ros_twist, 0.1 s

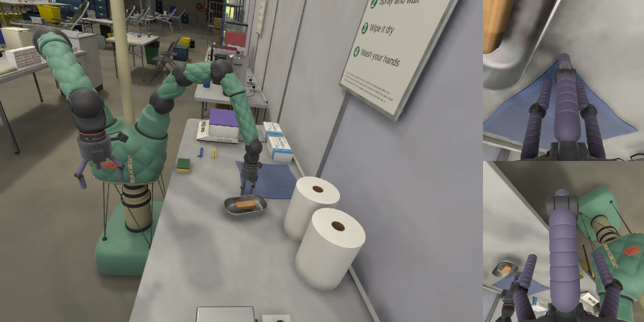R 571 104 261, 0 0 -100, 0 -100 0, 102. L 293 621 26, 0 0 -100, -23 -97 0, 40. Camera 1212 427 759, -84 14 -52, 8 99 14

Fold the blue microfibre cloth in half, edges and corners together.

right_twist: {linear: {x: 0.000, y: 0.000, z: 0.000}, angular: {x: 0.00, y: 0.00, z: 0.00}}
right_gripper: {position: 0.102}
left_twist: {linear: {x: 0.000, y: -0.002, z: -0.027}, angular: {x: 0.00, y: 0.00, z: 0.00}}
left_gripper: {position: 0.040}
